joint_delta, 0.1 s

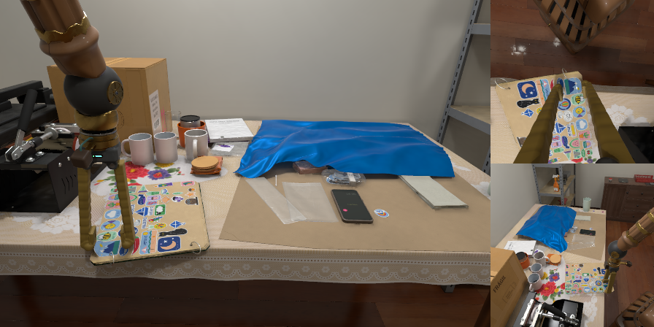R joints -36 17 138 9 27 -31, 424 317 31, -7 4 -100, -84 53 8, 54. Camera 244 -287 462, 64 65 -41, 72 -70 1

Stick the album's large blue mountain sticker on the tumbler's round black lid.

R502504500504496494498
